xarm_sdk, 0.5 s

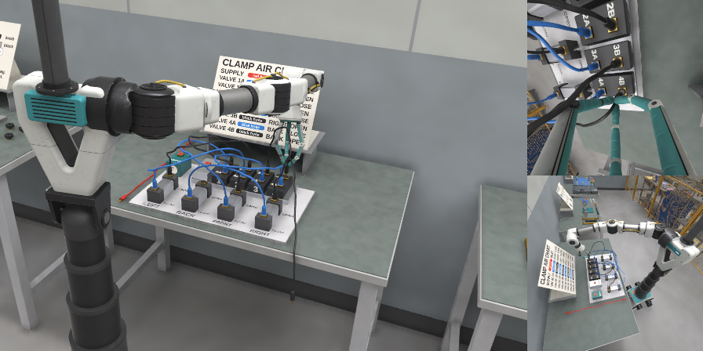R 583 -462 964, -36 -4 -93, 62 -75 -21, 2, tips 0 -7 200, 5 2 198, -8 6 200. Base. Camera -1025 -635 1803, 86 14 -48, 18 -98 5
arm.set_servo_cartesian([583.3, -461.6, 964.4, -167.4, 17.2, 43.3])
arm.set_gripper_position(11)
arm.move_thumb(0.0, -7.1, 199.9)
arm.move_index(5.0, 1.8, 198.2)
arm.move_middle(-7.9, 6.2, 200.1)
base.move(0.0, 0.0, 0.0)

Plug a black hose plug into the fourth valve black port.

arm.set_servo_cartesian([582.9, -461.3, 955.2, -167.4, 17.3, 43.3])
arm.set_gripper_position(2)
arm.move_thumb(0.0, 2.1, 196.6)
arm.move_index(-3.0, -1.5, 195.4)
arm.move_middle(2.6, -1.5, 195.6)
base.move(0.0, -0.2, 0.0)
